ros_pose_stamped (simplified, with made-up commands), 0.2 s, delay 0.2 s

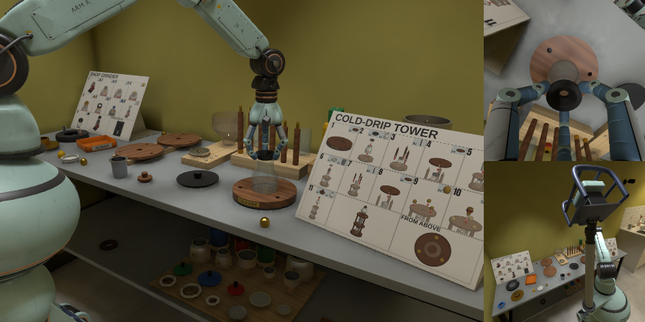R 505 -298 136, 0 0 -100, 0 100 0, 50, tips 0 -33 146, 28 16 146, -29 16 146. Base. Camera -381 -791 473, 79 51 -34, 54 -84 0
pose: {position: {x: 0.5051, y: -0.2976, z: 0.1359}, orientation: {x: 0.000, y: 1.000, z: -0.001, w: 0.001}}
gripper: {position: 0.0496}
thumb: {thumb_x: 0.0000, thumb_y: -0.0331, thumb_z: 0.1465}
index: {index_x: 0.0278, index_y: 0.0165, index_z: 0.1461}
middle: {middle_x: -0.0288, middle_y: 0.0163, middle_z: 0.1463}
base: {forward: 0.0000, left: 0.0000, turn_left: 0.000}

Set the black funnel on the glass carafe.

pose: {position: {x: 0.5060, y: -0.2971, z: 0.1293}, orientation: {x: 0.000, y: 1.000, z: -0.001, w: 0.001}}
gripper: {position: 0.0348}
thumb: {thumb_x: 0.0000, thumb_y: -0.0224, thumb_z: 0.1435}
index: {index_x: 0.0151, index_y: 0.0099, index_z: 0.1421}
middle: {middle_x: -0.0158, middle_y: 0.0093, middle_z: 0.1413}
